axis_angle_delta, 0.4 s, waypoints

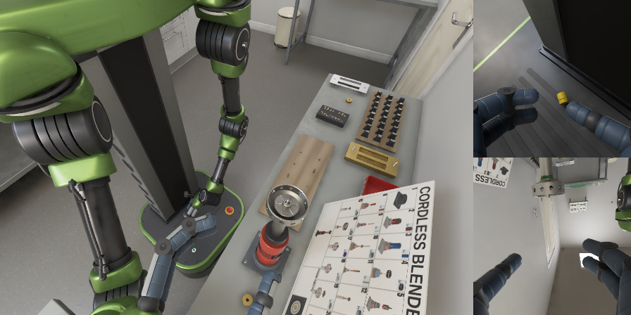R 474 -211 1166, 2 100 -1, -100 2 0, 72, tips 0 -45 146, 12 44 147, -12 44 147. L -1 -28 304, -33 -58 -74, -62 73 -30, 28, tips 0 23 129, 12 -22 131, -12 -22 131. Base. Camera 521 -265 1434, -38 47 -79, 78 63 0

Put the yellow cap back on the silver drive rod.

right position: 0.0 0.0 0.0; thumb: 0.0 0.0 0.0; index: 0.0 0.0 0.0; middle: 0.0 0.0 0.0
left position: -1.6 0.0 -2.1; gripper: 2.8; thumb: 0.0 0.0 0.0; index: 0.0 0.1 0.0; middle: 0.0 0.0 0.0
base: 0.0 0.0 0.0
